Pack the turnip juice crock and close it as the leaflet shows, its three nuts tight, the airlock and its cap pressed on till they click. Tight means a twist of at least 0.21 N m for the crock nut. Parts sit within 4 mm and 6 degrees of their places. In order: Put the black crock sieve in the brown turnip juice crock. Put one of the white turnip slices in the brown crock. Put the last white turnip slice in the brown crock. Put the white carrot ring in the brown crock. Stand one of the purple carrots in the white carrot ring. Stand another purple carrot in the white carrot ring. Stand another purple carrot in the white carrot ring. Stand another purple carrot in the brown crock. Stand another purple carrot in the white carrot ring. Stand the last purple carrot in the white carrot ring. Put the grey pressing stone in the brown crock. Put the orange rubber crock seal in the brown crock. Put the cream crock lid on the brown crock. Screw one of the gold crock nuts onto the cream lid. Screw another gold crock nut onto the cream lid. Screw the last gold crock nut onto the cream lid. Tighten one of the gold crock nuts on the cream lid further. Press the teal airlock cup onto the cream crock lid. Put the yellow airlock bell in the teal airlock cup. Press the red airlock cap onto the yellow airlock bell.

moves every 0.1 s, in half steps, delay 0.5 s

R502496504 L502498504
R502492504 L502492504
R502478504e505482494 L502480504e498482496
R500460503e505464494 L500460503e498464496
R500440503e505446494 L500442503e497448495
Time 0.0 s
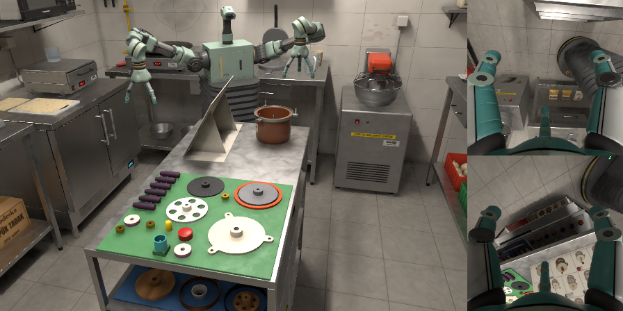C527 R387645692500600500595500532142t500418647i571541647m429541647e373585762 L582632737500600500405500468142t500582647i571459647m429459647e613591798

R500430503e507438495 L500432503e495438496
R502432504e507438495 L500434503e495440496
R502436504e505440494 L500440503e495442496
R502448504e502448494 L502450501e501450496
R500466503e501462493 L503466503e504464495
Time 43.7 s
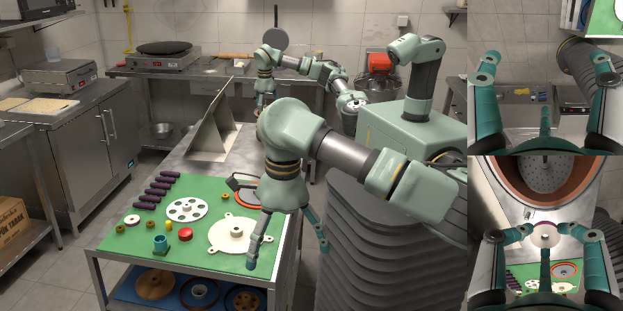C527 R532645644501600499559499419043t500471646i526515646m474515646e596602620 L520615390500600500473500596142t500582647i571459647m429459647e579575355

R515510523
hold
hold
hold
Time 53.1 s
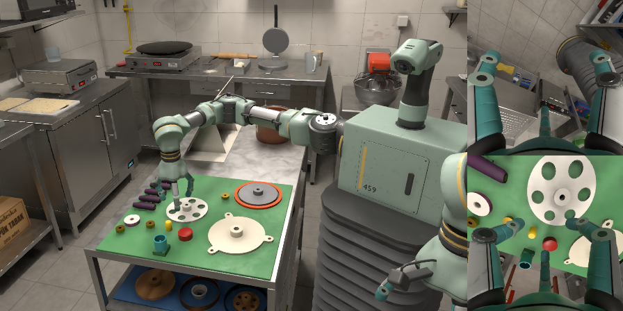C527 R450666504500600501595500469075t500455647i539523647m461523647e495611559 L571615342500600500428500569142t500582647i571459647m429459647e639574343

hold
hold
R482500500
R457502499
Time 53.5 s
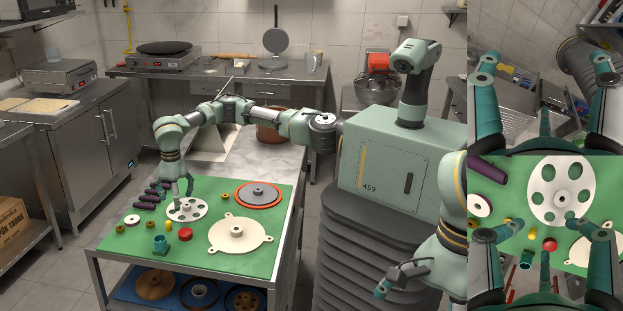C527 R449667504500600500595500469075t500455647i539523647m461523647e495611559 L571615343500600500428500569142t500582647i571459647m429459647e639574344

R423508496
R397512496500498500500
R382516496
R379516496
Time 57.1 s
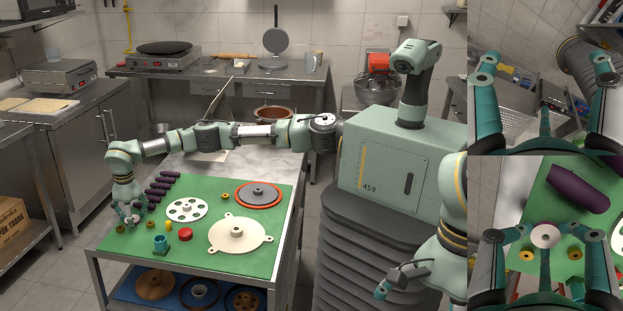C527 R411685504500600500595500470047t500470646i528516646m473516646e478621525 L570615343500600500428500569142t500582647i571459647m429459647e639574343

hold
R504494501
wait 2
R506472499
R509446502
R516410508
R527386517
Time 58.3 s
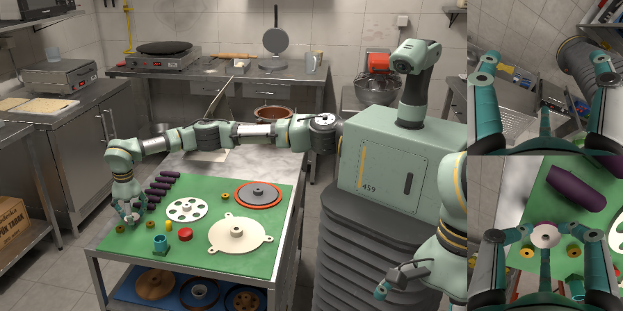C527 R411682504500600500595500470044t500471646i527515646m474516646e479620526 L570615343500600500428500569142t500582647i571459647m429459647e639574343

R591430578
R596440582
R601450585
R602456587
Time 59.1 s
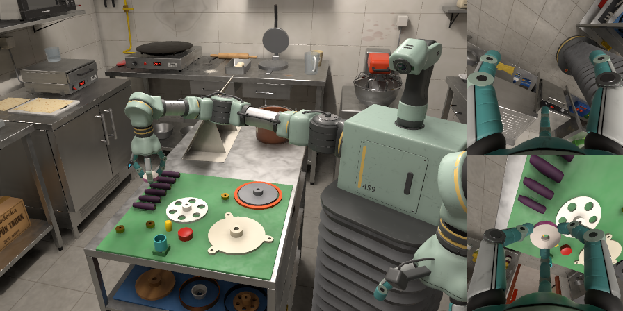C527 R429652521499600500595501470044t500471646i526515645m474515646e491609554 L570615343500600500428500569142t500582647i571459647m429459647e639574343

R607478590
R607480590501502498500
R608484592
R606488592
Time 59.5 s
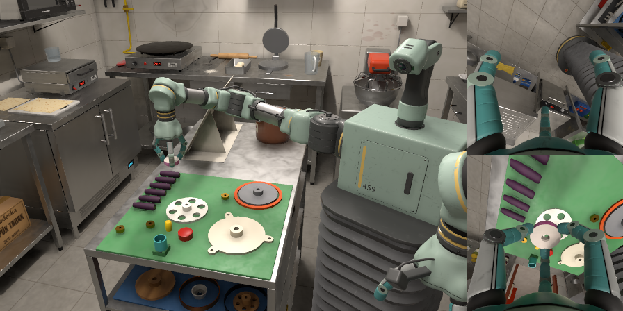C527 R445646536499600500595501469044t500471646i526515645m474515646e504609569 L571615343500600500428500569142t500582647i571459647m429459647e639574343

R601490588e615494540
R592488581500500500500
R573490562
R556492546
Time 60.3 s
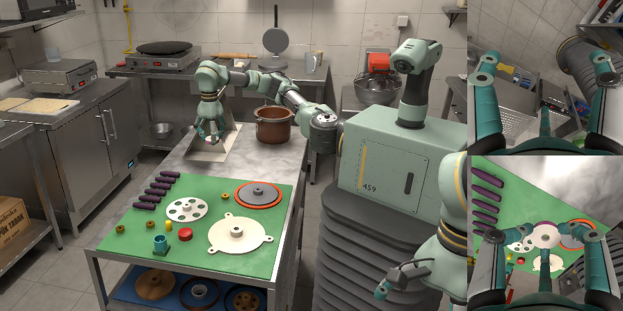C527 R479641566500600500595500468044t500471646i526515645m474515646e542603590 L571615343500600500428500569142t500582647i571459647m429459647e639574344

hold
hold
B496498495
B486491482
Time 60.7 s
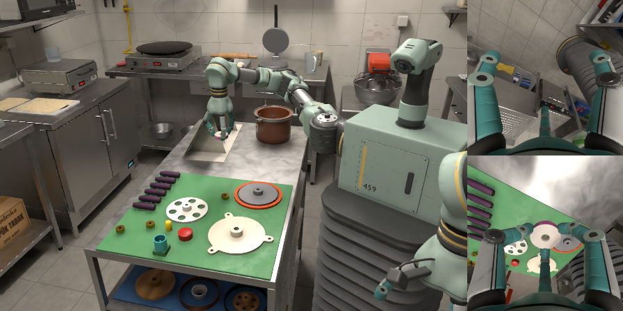C527 R485641572500600500595500468044t500471646i526515645m474515646e550602592 L571615343500600500428500569142t500582647i571459647m429459647e639574343

B473482465
B462475451
B458473446
B461475450
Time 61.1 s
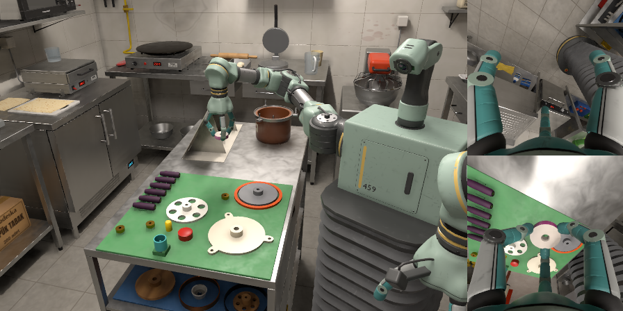C527 R485641572500600500595500468044t500471646i526515645m474515646e550602592 L570615343500600500428500569142t500582647i571459647m429459647e639574343

B470481462
B484490479
B491492486
B487485478
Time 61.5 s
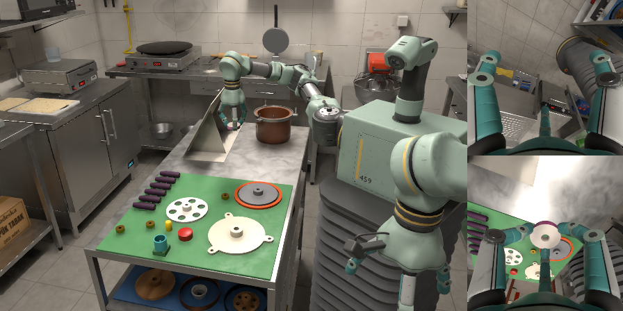C527 R500640598500600501591500458044t500471646i526515645m474515646e564602608 L560615361500600501435499576142t500582647i571459647m429459647e630574353

B476474461
B468466449
R511512537 B465463446
B469467452
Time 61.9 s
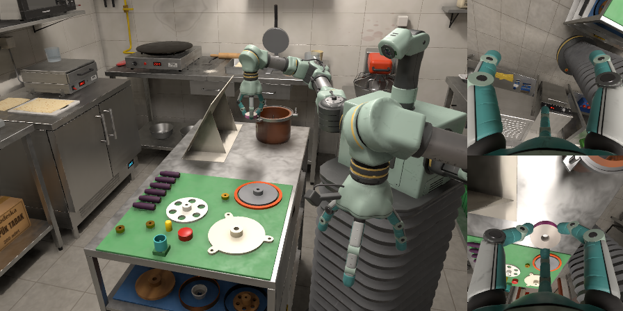C527 R516641623499600499586500450044t500471646i526515645m474515646e582602627 L553614382500600499443500582142t500582647i571459647m429459647e620575366

B478477467
B491490485
hold
hold
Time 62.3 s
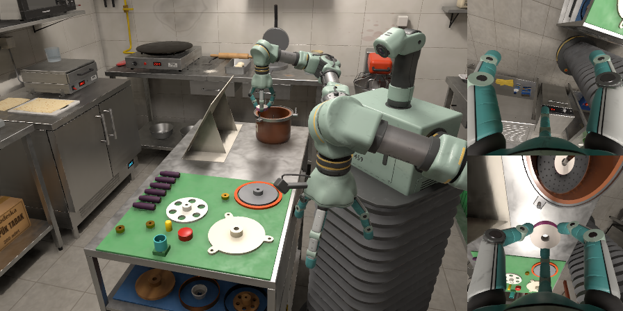C527 R531640646500600501580500440044t500471646i526515645m474515646e597602642 L541616401500600501453499588142t500582647i571459647m429459647e609574379

hold
hold
hold
hold
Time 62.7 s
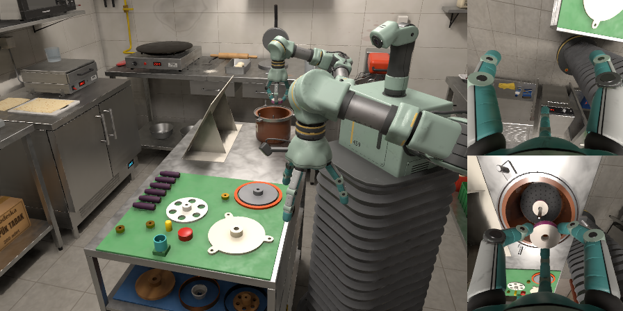C527 R547641666499600499575500434044t500471646i526515645m474515646e613601658 L537614422500600499460501592142t500582647i571459647m429459647e599575394

hold
hold
hold
hold
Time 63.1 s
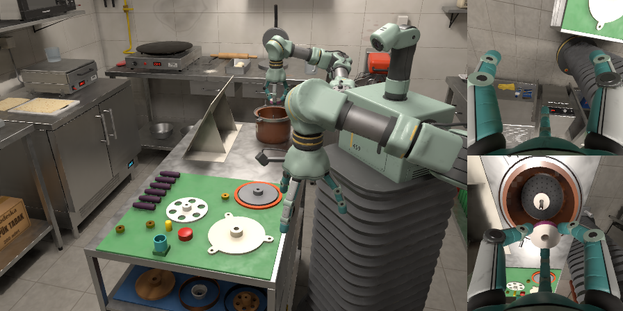C527 R545641663500600500575500434044t500471646i526515645m474515646e613602657 L535615418500600500460500592142t500582647i571459647m429459647e599574394

hold
hold
R498510519 L504498501
R490522531
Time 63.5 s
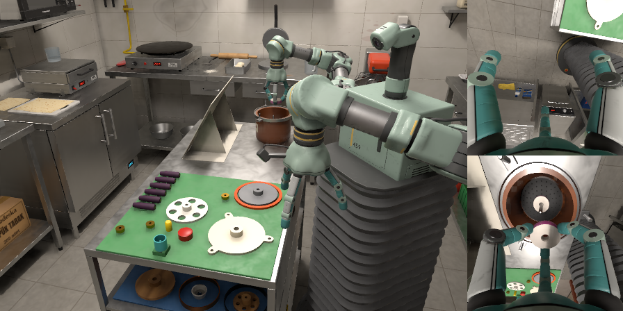C527 R545641664500600500575500434044t500471646i526515645m474515646e613602657 L536615419500600500460500592142t500582647i571459647m429459647e599574394

R484528539
R486526535
R491518524
hold
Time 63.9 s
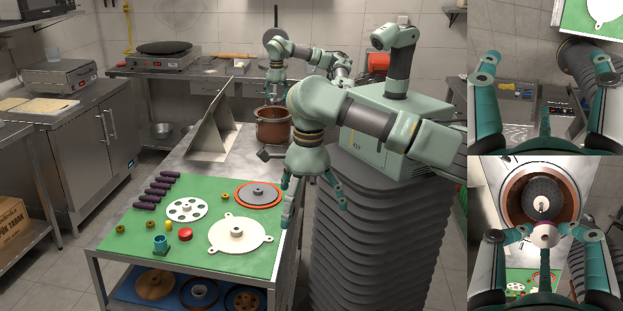C527 R545641664500600500575500434044t500471646i526515645m474515646e613602657 L536615420500600500460500592142t500582647i571459647m429459647e599574394

hold
R503496500
hold
hold
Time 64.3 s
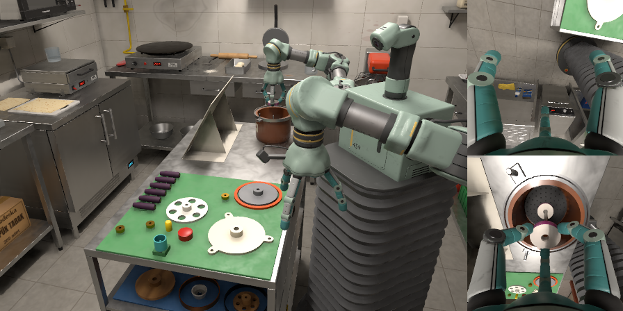C527 R543646670500600500575500434044t500471646i526515645m474515646e610603658 L535615419500600500460500592142t500582647i571459647m429459647e599574394

R508510491
R511524483
R510542482
R506554487e507544501
R502564494e502550501 Le497502500
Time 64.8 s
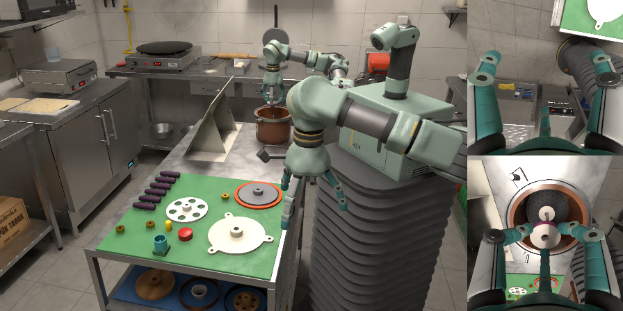C527 R542646671500600500575500434044t500471646i526515645m474515646e610604658 L536615419500600500460500592142t500582647i571459647m429459647e599574394

R501568498
R500572500
R503576500
R504576498
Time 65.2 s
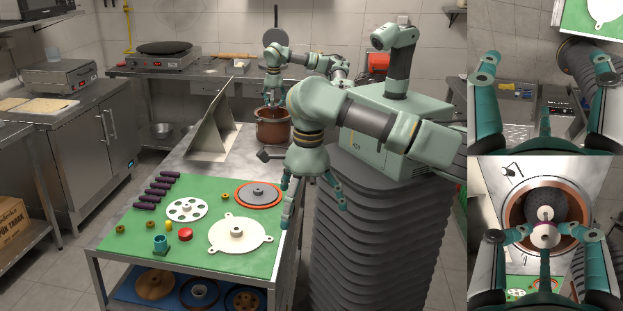C527 R543650669500600500575500434044t500471646i526515645m474515646e611606658 L536615419500600500460500592142t500582647i571459647m429459647e599574394

R503572500e501548496
R503556500
R503540500
R504520498
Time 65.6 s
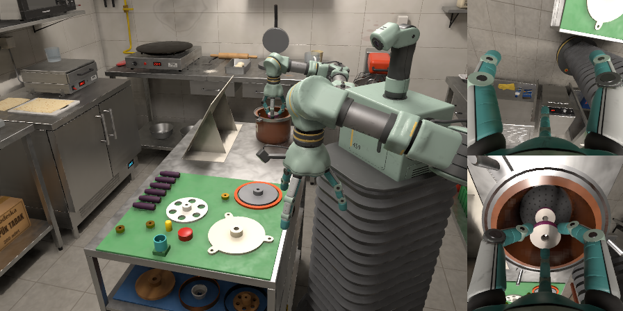C527 R543661669500600500575500434044t500471646i526515645m474515646e612614658 L536615419500600500460500592142t500582647i571459647m429459647e599575394

hold
R503500497
hold
hold
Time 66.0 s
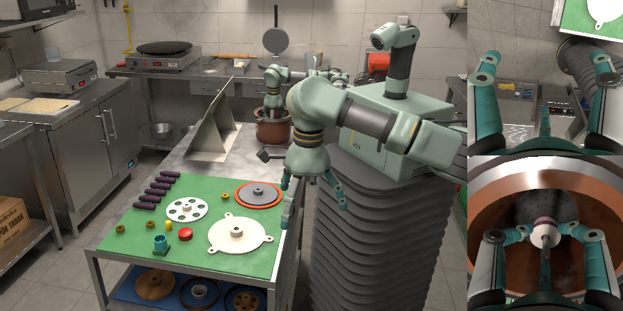C527 R543674669500600500575500434044t500471646i526515646m474515646e612621657 L536615419500600500460500592142t500582647i571459647m429459647e599575394

hold
hold
hold
R502498501
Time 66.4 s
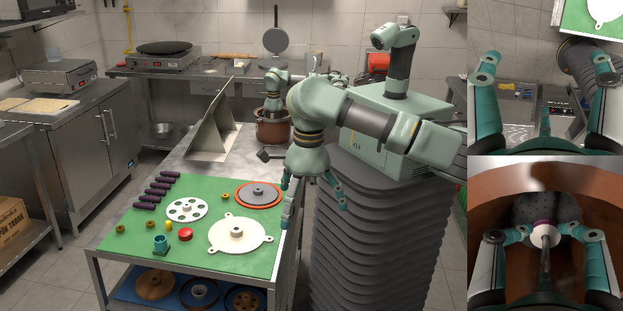C527 R543677669500600500575500434044t500471646i526515646m474515646e613623657 L536615419500600500460500592142t500582647i571459647m429459647e599575394

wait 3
Rt500515494i482489492m518488492
R501496498t500505498i494496498m506496498
Rt500499500i501500500m499500500
Rt500498500i502501500m498501500
Rt500497500i502501500m498501500
Rt500496500i503502500m497502500
Rt500495500i504502500m496502500
hold
Ri502501501
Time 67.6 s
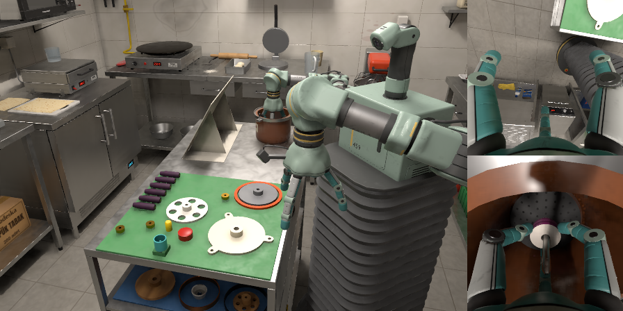C527 R543677669500600500575500434048t500469646i528516646m472516646e612623657 L536615419500600500460500592142t500582647i571459647m429459647e599575394

Rt500499501
R503492500m499500501
R504470501
R506442499
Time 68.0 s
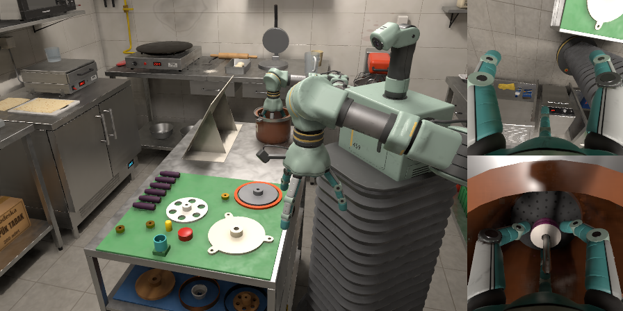C527 R543677669500600500575500434056t500464646i531518646m469518646e612623657 L536615419500600500460500592142t500582647i571459647m429459647e599575394

R505406497e495448506
R502380488e492434506
R487368471e476430507 Le500502500
R468374451e460432508
R446404424500498500500e437452510
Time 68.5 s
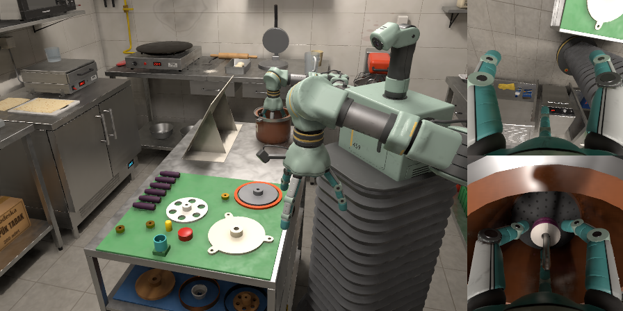C527 R543675669500600500575500434060t500463647i533519647m467519647e612622657 L536615419500600500460500592142t500582647i571459647m429459647e599575394

R428438402e413476511
R418468389e403498511
R413486382500498500500e388506507
R414494381e384514503
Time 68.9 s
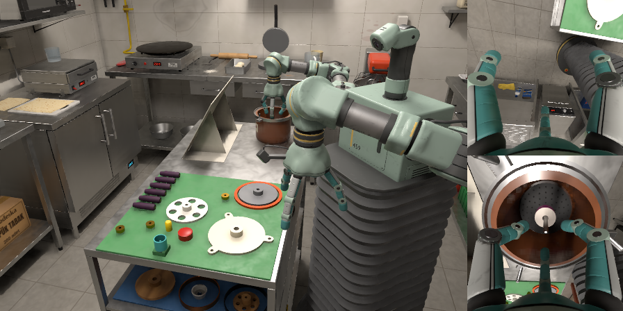C527 R542656667500600500575501434060t500463647i533519647m467519647e612613658 L536615419500600500460500592142t500582647i571459647m429459647e599575394

R417496377498496499500
R421496376 L504496498
R424496375
R425498374499498502500
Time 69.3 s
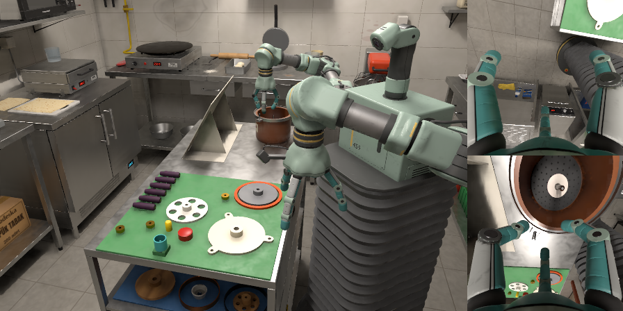C527 R531646651500600501576501435060t500463647i533519647m467519647e600607659 L536615419500600500460500592142t500582647i571459647m429459647e599575394

R424496375
R424496375499498502500
R425496377
R428498373500496500500
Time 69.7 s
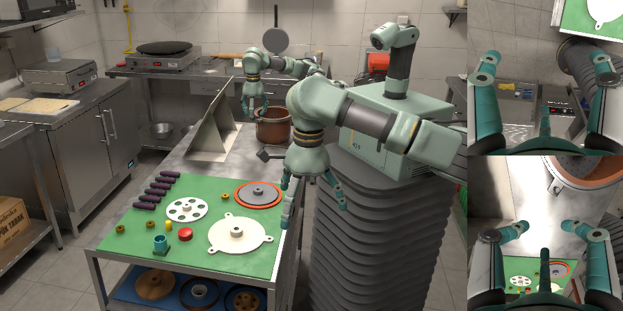C527 R517646631501600501577500436060t500463647i533519647m467519647e580608659 L536615419500600500460500592142t500582647i571459647m429459647e599575394

R429496372
R429496369
R429496369499498502500
R430498370e391494403 Le495500503
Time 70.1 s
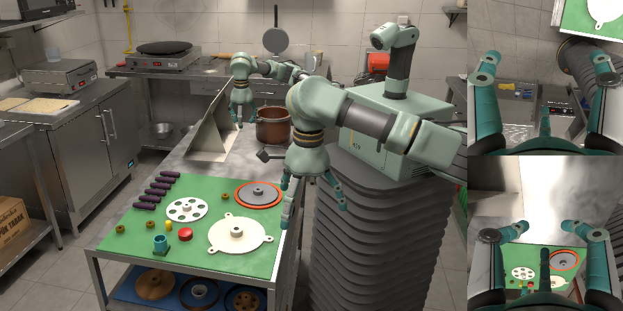C527 R504646610500600500577500437060t500463647i533519647m467519647e559608653 L536615419500600500460500592142t500582647i571459647m429459647e599575394

R432498372499498502500
R435496371
R436496373499496502500
R437496368
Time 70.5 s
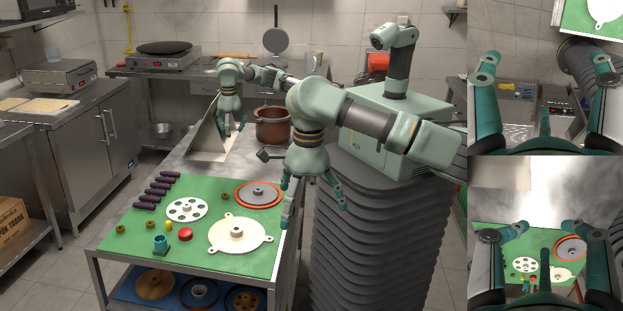C527 R492646589501600501578500438060t500463647i533519647m467519647e538609641 L535615419500600500460500592142t500582647i571459647m429459647e599574394

R439496367
R440496365
R440498365500498503500
R444500366e454482361
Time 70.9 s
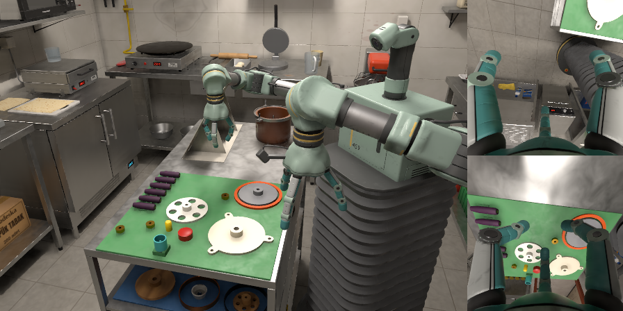C527 R480646568501600500579500438060t500463647i533519647m467519647e522608625 L536615419500600500460500592142t500582647i571459647m429459647e599574394

R446508370e460488356
R450534381499498502500
R454566398
R466596428499496502500
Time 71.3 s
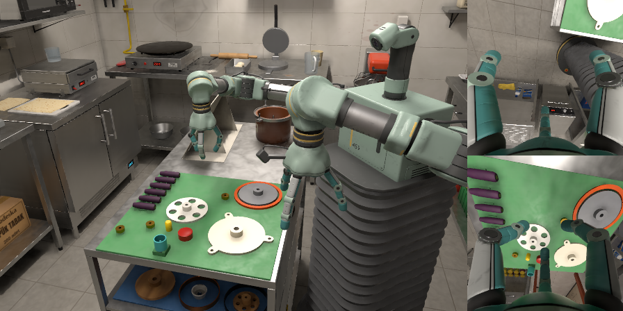C527 R470646546501600500580499440060t500463647i533519647m467519647e510606605 L536615419500600500460500592142t500582647i571459647m429459647e599574394

R479608457
R490596481
R497572495
R500540500
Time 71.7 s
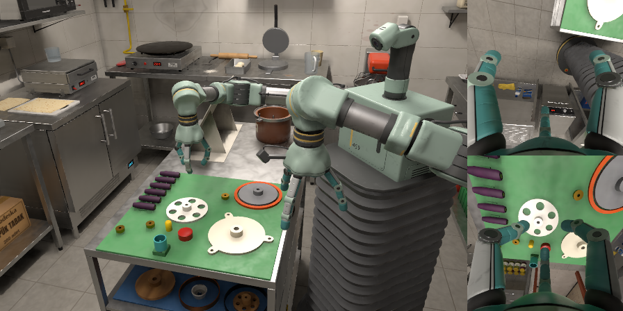C527 R461649525501600500580500440060t500463647i533519647m467519647e503604583 L536615419500600500460500592142t500582647i571459647m429459647e599574394

hold
R504504501500500500500
hold
hold
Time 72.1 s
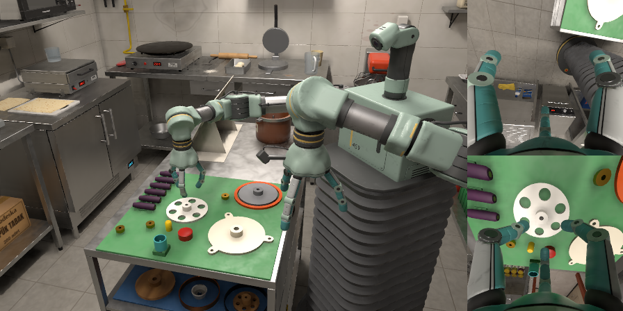C527 R457665517500600500581500442060t500463647i533519647m467519647e502614572 L536615419500600500460500592142t500582647i571459647m429459647e599574394

hold
hold
hold
R503496503
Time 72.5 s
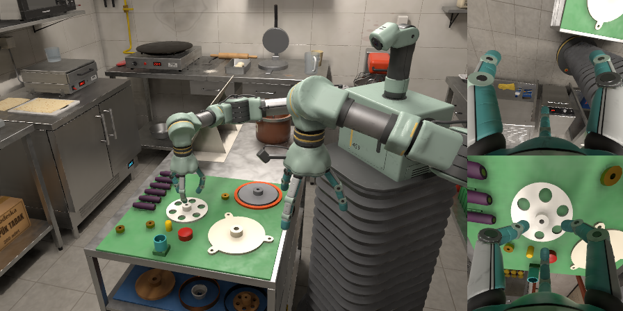C527 R457669517500600500581500442060t500463647i533519647m467519647e502617572 L536615419500600500460500592142t500582647i571459647m429459647e599574394

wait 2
R496516507
R491534511
R491554514
R494558511
R498552506
R500540503
R502522501
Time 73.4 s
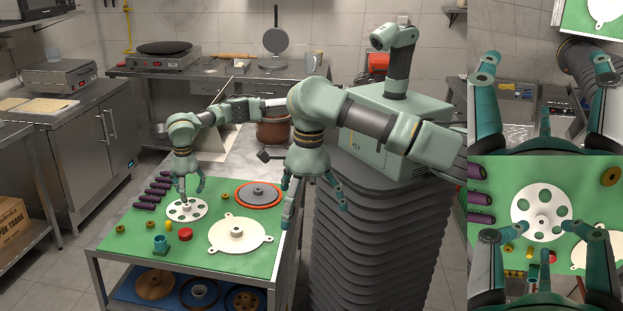C527 R457670517500600500581500442060t500463647i533519647m467519647e502617572 L536615419500600500460500592142t500582647i571459647m429459647e599574394

R502510501
hold
Rt500505500i496498500m504498500
Rt500513500i489494500m511494500
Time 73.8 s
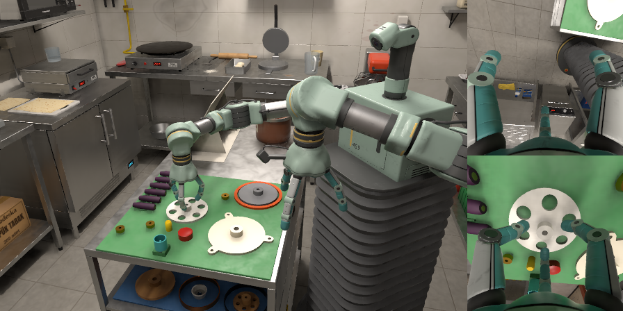C527 R455679519501600500581500442060t500463647i533519647m467519647e502623572 L536615419500600500460500592142t500582647i571459647m429459647e599574394

R503500500t500513500i489494500m511494500
Rt500513500i489494500m511494500
Rt500508500i489494500m511494500
Rt500506498i492496497m508496497
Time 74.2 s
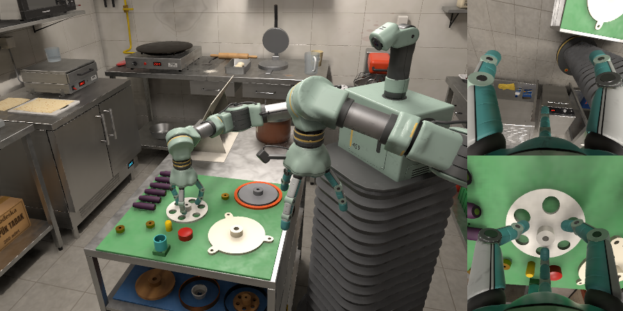C527 R455682519500600500581500442060t500463647i533519647m467519647e503624571 L536615419500600500460500592142t500582647i571459647m429459647e599574394

R503496503t500511494i485491491m515491491
Rt500518490i477487485m523487485
Rt500519490i476487485m524487485
Ri477487486
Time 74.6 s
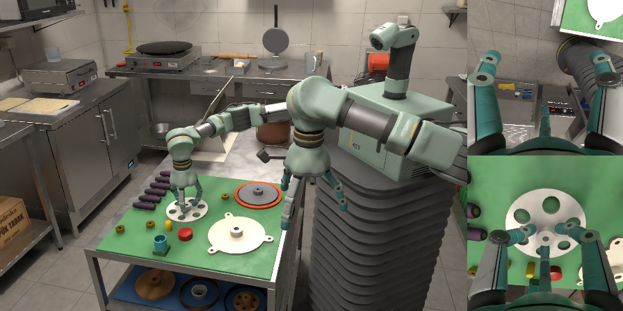C527 R455682519500600500581500442034t500477647i522513647m478513647e503625571 L536615419500600500460500592142t500582647i571459647m429459647e599574394

hold
hold
R503474503
R506448505
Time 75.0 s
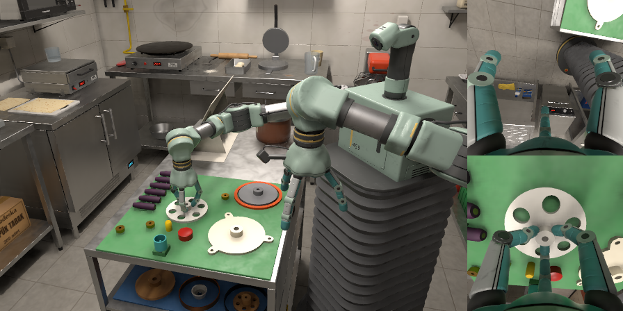C527 R455683519500600500581500442025t500481646i518510646m481510646e503625571 L536615419500600500460500592142t500582647i571459647m429459647e599574394

R512414517500498500500
R523394532
R534384554500496500500
R545388571500496500500
R553402587500494500500
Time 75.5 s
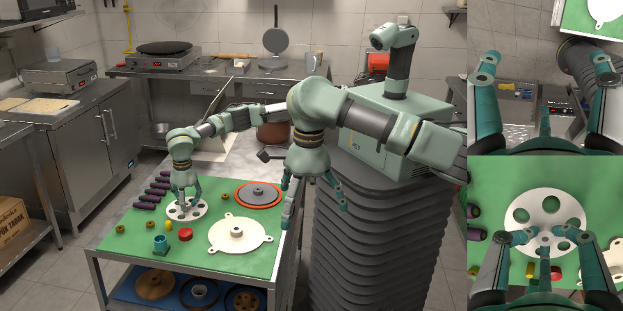C527 R455682519500600500581500442025t500481646i518510646m482511646e503624571 L536615419500600500460500592142t500582647i571459647m429459647e599574394

R558418597
R564434605500494500500e530472602
R568444610e539480607
R571452612501494498500e546486608
